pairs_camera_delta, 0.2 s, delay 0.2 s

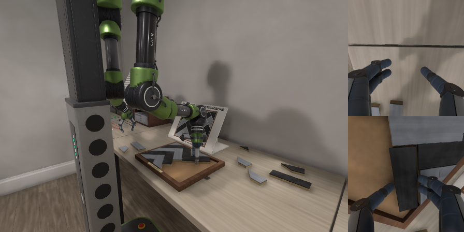R 117 216 863, 3 90 43, 8 -44 90, 47, tips 0 -33 145, 12 32 147, -12 32 147. L -363 105 1281, -1 98 19, 82 -10 57, 59, tips 0 39 146, 12 -38 146, -12 -38 146. Base. Camera 1235, -1 -98 -21

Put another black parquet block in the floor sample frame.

R: position x=+0 y=+0 z=+0 grip=+14 thumb thumb_x=+0 thumb_y=-8 thumb_z=+0 index index_x=+0 index_y=+6 index_z=+0 middle middle_x=+0 middle_y=+6 middle_z=+0 | L: position x=+0 y=+0 z=+0 grip=+1 thumb thumb_x=+0 thumb_y=+0 thumb_z=+0 | base forward=+0 left=+0 turn_left=+0.0
